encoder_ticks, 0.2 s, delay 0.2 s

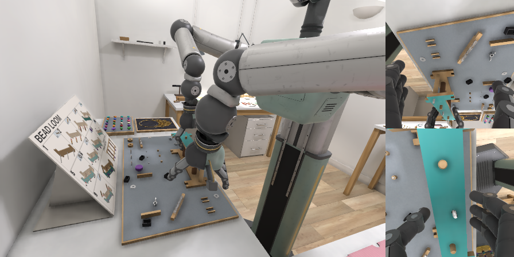R joints 111 30 -122 123 -63 9 7, 402 -140 112, -9 0 -100, -98 15 9, 60, tips 0 -39 145, 23 38 146, 0 38 146, -23 38 146. L joints 100 40 -107 103 -61 23 -45, 499 105 148, -15 -38 -91, 93 -36 0, 126, tips 0 76 145, 23 -74 147, 0 -74 147, -23 -74 147. Torso joints 757. Camera 720 466 456, -43 -82 -37, -90 43 9
3313,2393,656,3452,1336,2151,2132,60,0,-39,145,23,38,146,0,38,146,-23,38,146,3188,2505,825,3222,1360,2304,1541,126,0,76,145,23,-74,147,0,-74,147,-23,-74,147,757

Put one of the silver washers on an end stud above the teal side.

3316,2394,658,3454,1334,2155,2134,66,0,-42,145,23,41,146,0,40,146,-23,40,146,3188,2505,825,3222,1360,2304,1541,126,0,76,145,23,-74,147,0,-74,147,-23,-74,147,757
